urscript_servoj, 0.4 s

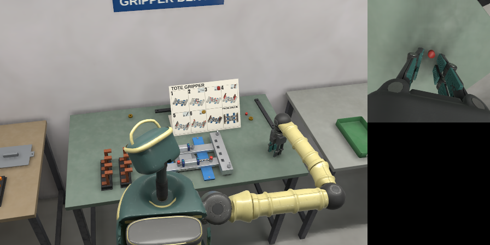R joints 130 92 53 106 89 93 80, 565 -662 26, 0 -1 -100, -91 -41 0, 34. Torso joints 541. Base. Camera -804 13 1568, 73 -8 -68, -9 -100 2
servoj([2.2635, 1.6082, 0.9181, 1.8532, 1.5490, 1.6193, 1.3992])
rq_move(178)
set_torso([0.541])
set_base([0.000, 0.000, 0.0000])

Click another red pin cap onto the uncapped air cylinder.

servoj([2.2585, 1.6112, 0.9125, 1.8487, 1.5469, 1.6069, 1.3928])
set_base([0.000, 0.000, -0.0003])
